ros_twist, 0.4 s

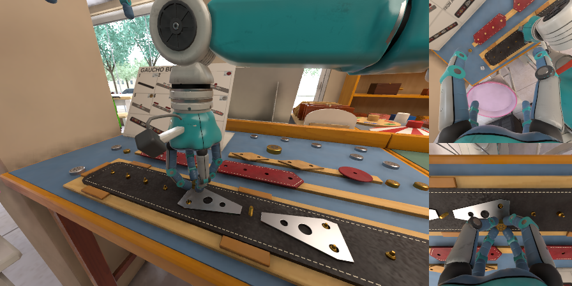R 369 90 898, 0 0 -100, 82 57 0, 15, tips 0 -14 123, 15 0 123, 0 15 123, -14 0 123. L 394 239 1182, 0 0 -100, 0 -100 0, 126, tips 0 73 123, 73 0 123, 0 -73 123, -73 0 123. Base. Camera 168 18 1060, 91 18 -38, 19 -98 0

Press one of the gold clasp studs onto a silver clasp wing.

right_twist: {linear: {x: 0.004, y: 0.000, z: -0.023}, angular: {x: 0.00, y: 0.00, z: 0.00}}
right_gripper: {position: 0.001}
right_thumb: {thumb_x: 0.000, thumb_y: 0.000, thumb_z: 0.000}
right_index: {index_x: 0.000, index_y: 0.000, index_z: 0.000}
right_middle: {middle_x: 0.000, middle_y: 0.000, middle_z: 0.000}
right_ring: {ring_x: 0.000, ring_y: 0.000, ring_z: 0.000}
left_twist: {linear: {x: 0.000, y: 0.000, z: 0.000}, angular: {x: 0.00, y: 0.00, z: 0.00}}
left_gripper: {position: 0.126}
left_thumb: {thumb_x: 0.000, thumb_y: 0.000, thumb_z: 0.000}
left_index: {index_x: 0.000, index_y: 0.000, index_z: 0.000}
left_middle: {middle_x: 0.000, middle_y: 0.000, middle_z: 0.000}
left_ring: {ring_x: 0.000, ring_y: 0.000, ring_z: 0.000}
cmd_vel: {linear: {x: 0.000, y: 0.000}, angular: {z: 0.000}}
